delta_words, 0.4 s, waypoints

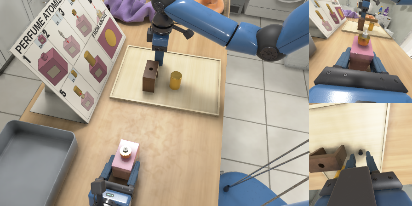R 49 657 688, 0 100 0, 11 0 99, 34. L -47 660 286, 24 24 94, 97 0 -24, 56. Base. Camera 703, 4 80 60, 100 -5 0

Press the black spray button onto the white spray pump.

R left 1 down 3 away 1 tipaway 0 L right 0 tipaway 0 close 6 B500500500
